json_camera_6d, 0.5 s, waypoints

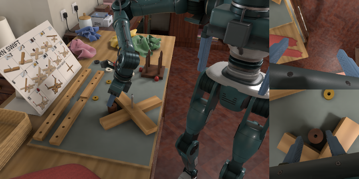R -93 41 905, -35 70 63, 25 -58 78, 51. L 185 -27 421, 0 80 59, 74 40 -54, 110. Base. Camera 645, 0 -80 -59
{"right": {"position": [-0.093, 0.041, 0.905], "rotation": [-0.902, -0.430, -0.029, 0.249, -0.576, 0.779], "gripper": 0.051}, "left": {"position": [0.185, -0.027, 0.421], "rotation": [0.671, -0.441, 0.595, 0.741, 0.397, -0.541], "gripper": 0.110}, "base": [0.000, 0.000, 0.000]}

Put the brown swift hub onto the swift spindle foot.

{"right": {"position": [-0.097, 0.071, 0.932], "rotation": [-0.904, -0.422, -0.062, 0.216, -0.578, 0.787], "gripper": 0.051}, "left": {"position": [0.186, -0.027, 0.421], "rotation": [0.671, -0.441, 0.595, 0.741, 0.397, -0.542], "gripper": 0.110}, "base": [0.000, 0.000, 0.000]}
